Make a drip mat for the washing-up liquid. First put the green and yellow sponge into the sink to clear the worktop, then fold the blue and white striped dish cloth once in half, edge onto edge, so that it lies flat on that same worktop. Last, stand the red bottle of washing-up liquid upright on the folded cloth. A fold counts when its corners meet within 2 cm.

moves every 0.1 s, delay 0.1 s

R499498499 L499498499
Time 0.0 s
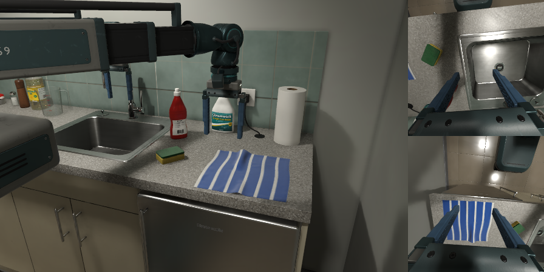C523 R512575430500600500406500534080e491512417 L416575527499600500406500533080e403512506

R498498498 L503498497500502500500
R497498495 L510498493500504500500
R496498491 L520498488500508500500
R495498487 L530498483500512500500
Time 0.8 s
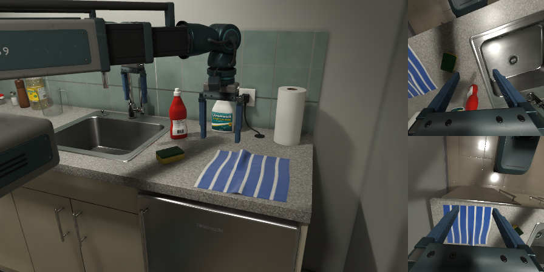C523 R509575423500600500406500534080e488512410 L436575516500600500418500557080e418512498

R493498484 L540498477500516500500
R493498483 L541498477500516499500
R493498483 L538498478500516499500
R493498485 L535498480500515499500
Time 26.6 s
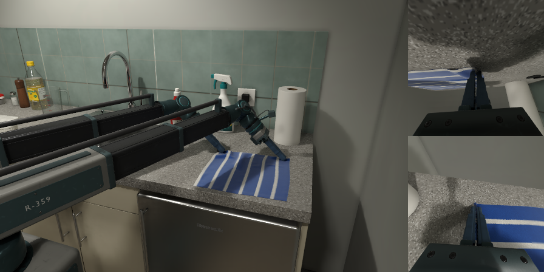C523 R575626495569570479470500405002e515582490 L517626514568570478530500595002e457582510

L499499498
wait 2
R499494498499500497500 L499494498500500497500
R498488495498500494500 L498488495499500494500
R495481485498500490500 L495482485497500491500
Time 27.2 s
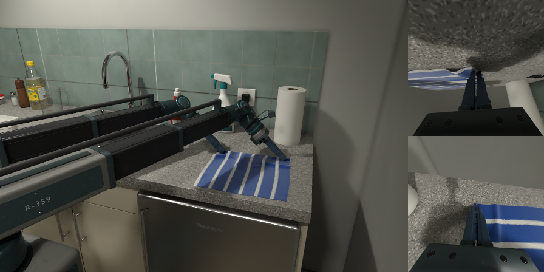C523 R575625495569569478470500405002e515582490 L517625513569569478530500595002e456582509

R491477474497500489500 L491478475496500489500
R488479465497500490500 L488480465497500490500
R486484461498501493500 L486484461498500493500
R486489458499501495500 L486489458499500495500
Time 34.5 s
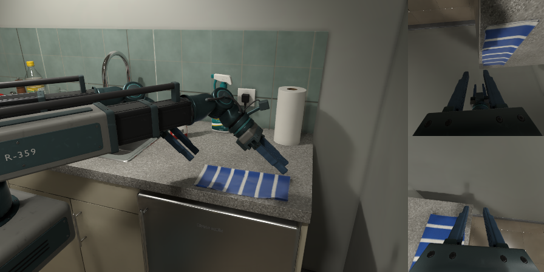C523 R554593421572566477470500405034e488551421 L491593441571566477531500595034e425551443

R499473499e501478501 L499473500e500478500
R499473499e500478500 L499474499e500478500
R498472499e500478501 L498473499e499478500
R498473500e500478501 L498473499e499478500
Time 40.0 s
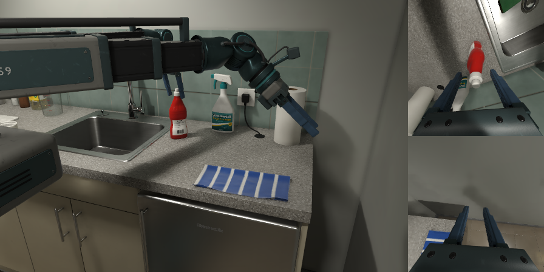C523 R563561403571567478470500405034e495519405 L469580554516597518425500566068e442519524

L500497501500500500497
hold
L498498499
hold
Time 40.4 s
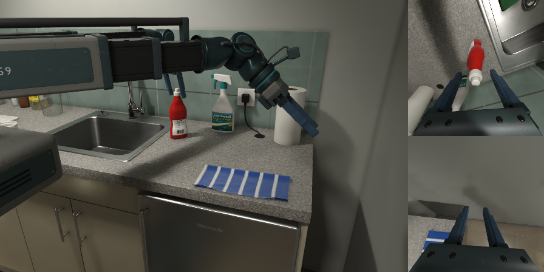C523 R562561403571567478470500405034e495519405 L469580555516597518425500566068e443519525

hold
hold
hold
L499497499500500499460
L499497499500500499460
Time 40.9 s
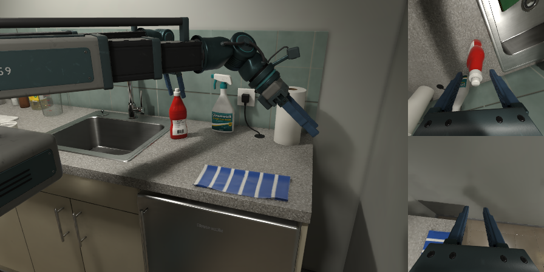C523 R562561403571567478470500405034e495519405 L469580555516597518425500566065e443519525

L498498500500500500460
L498498500500500500463
hold
hold
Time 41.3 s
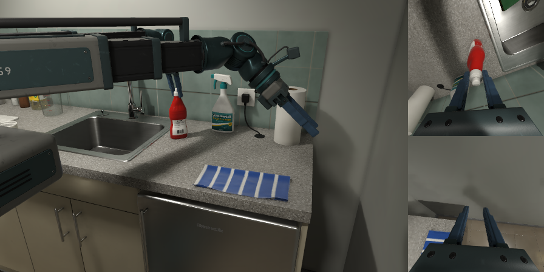C523 R563561403571567478470500405034e495519405 L469580555517597518425501566030e443519525

hold
hold
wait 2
R498495499 L499496499
R498489499e501491501 L499489499e501491499
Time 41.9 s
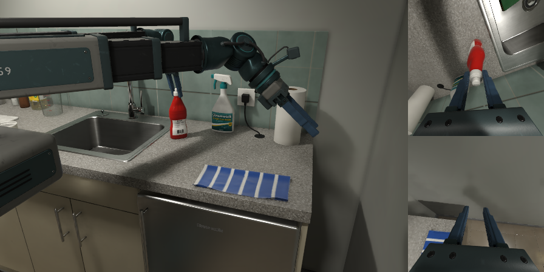C523 R562561403571567478470500405034e495519405 L469580555517597518425501566030e443519525

R498481499e501483502 L499480499e501483499
R498477499e501479502 L498476499e500479500
R499479499e501482502 L498477499e500482499
R499488499 L498486499
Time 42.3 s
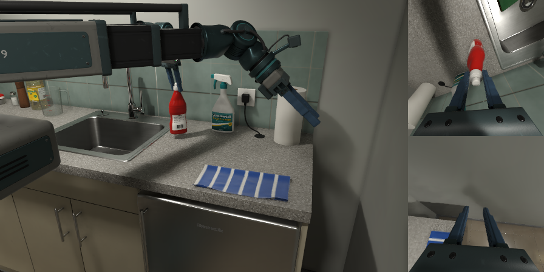C523 R562554403571567478470500405034e495513405 L469573555517597518425501566030e443513525

hold
hold
hold
R498497499
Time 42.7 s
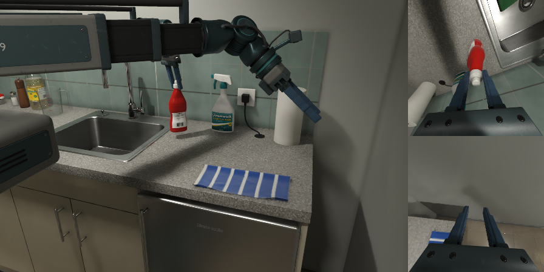C523 R563553403571567478470500405034e495511405 L469572555517597518425501566030e443511525

hold
L501495494500501500500
L505496488500502500500
L510496479500503501500
L514496471500504501500
L520496463500505500500
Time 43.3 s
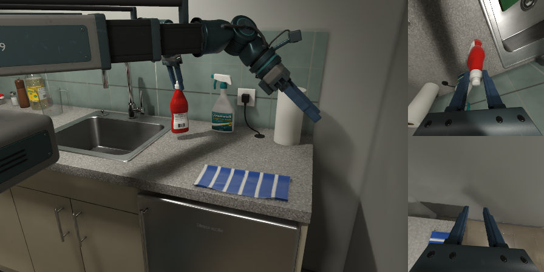C523 R562553403571567478470500405034e495511405 L472572551517597518426500568030e445511521

L523496458500506500500
L524496456499507500500
L524496456499507500500
L524496456500506500500
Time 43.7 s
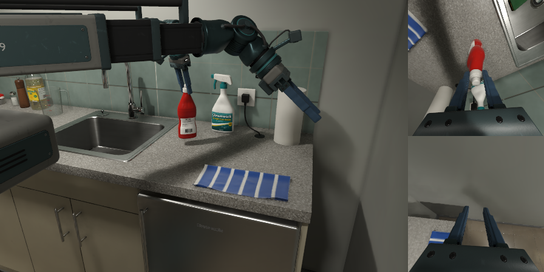C523 R563553403571567478470500405034e495511405 L482572534518597517433500574030e452511506

L525496455500506500500
L525496455500506500500
L524496456499507500500
L524496456499507500500
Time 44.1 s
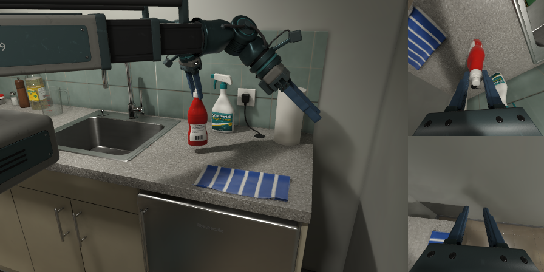C523 R562553403571567478470500405034e495511405 L493572515520597515440500580030e461511491

L524496456500506500500
L524496456500506500500
L524496456500506500500
L525496456500507500500
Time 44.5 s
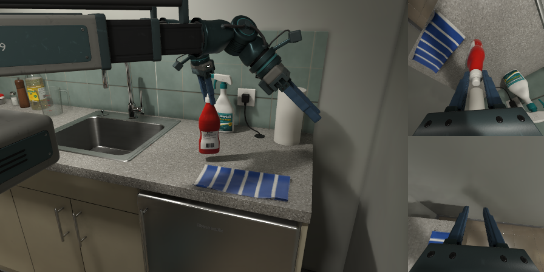C523 R563553403571567478470500405034e495511405 L505572497521597513448500585030e470511475

L525496456500507500500
L524496455500506500500
L524496456500506500500
L523496457500506500500
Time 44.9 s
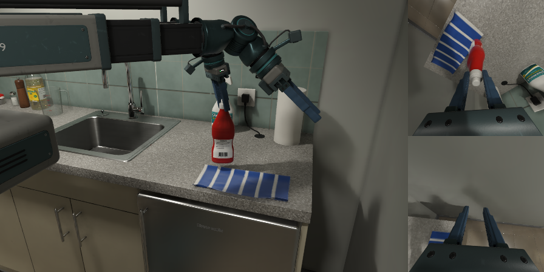C523 R563553403571567478470500405034e495511405 L516572478522597511456500590030e479511460

L522496460500506500500
L519496465500505500500
L515496471500504500500
L510496479500503500500
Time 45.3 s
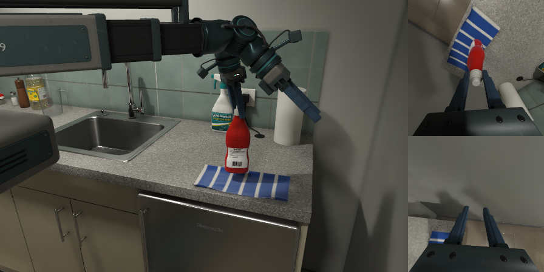C523 R563553403571567478470500405034e495511405 L526572462523597509464500593030e488511446

L506496486500502500500
L502496493
L500496497500501500500
hold
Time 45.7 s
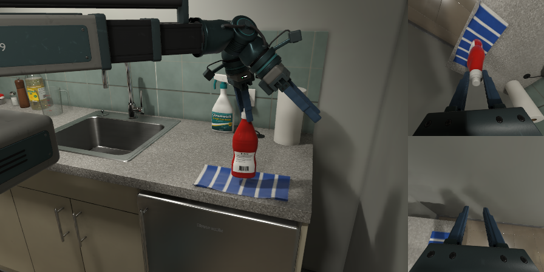C523 R562553403571567478470500405034e495511405 L530572455524597508467500594030e491511441

L498496499
hold
R498501499e502503501 L498499499e500503500
R498508499e502510501 L498506499e500510500
R499515499e502517501 L498514499e501517500
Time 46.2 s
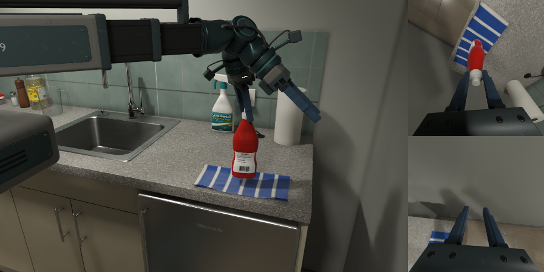C523 R562554403570567478470500405034e495512405 L530572455524597508468500595030e492512441

R499518499e501521501 L498517499e500521500
R499514499e501517501 L498513499e500517500
R498505499e501509501 L498505499e501509500
Re501502501 L498498499e502502500
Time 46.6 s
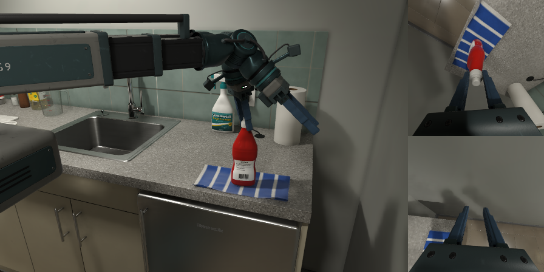C523 R563561403570567478469500405034e495519405 L530580455524597508468500595030e491519441

Le502500500
hold
hold
R498498499 L499498499500500500536
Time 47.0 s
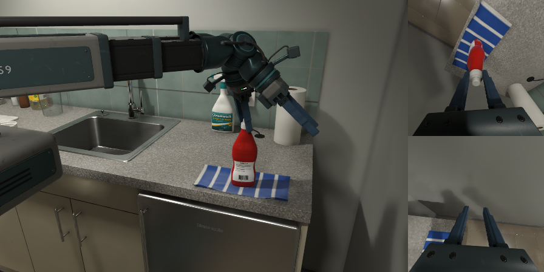C523 R563561403571567478470500405034e495518405 L530580455524597508468500595030e491518441

hold
hold
hold
hold
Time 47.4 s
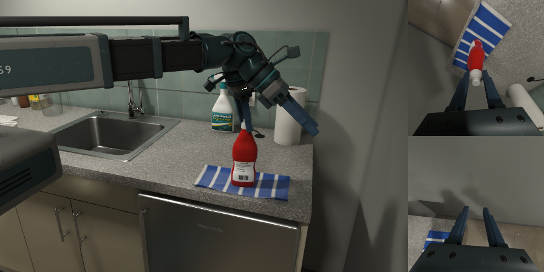C523 R562561403570567478470500405034e495518405 L530580455523597508467500595030e492518441

hold
hold
hold
L497498499
L492498497
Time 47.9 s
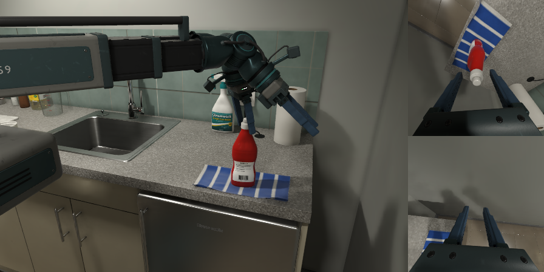C523 R562561403570567478470500405034e495518405 L530580455523597508468500595066e492518441

L485498495
L475498491
L467498489
L462498487
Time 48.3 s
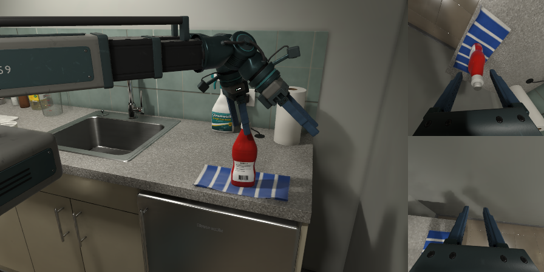C523 R562561403570567478470500405034e495518405 L524580453523597508468500595066e486518439

L461498487
L463499487
L467499488
L476498491
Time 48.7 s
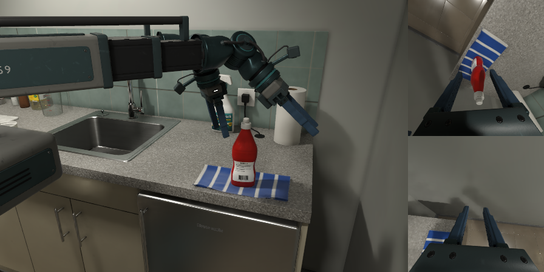C523 R562561403571567478470500405034e495519405 L509579448524597508468500595066e470519434

L484498495
L492498497
hold
hold
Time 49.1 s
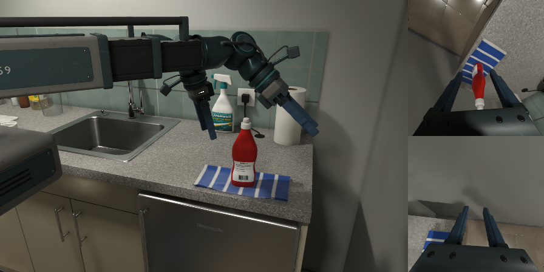C523 R562561403571567478470500405034e495519405 L501580445524597508468500595066e463519431

L499498500
hold
hold
hold
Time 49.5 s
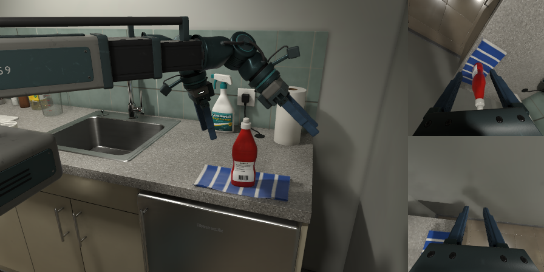C523 R562561403571567478470500405034e495519405 L502580445524597508468500595066e463519432

hold
hold
hold
hold
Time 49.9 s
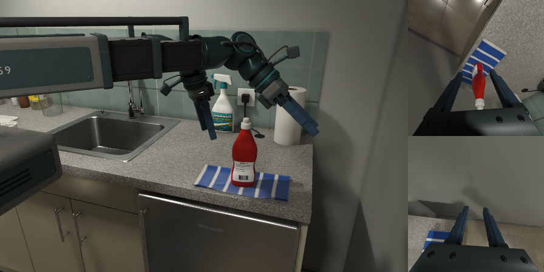C523 R562561403571567478470500405034e495519405 L502580445524597508468500595066e463519432

done
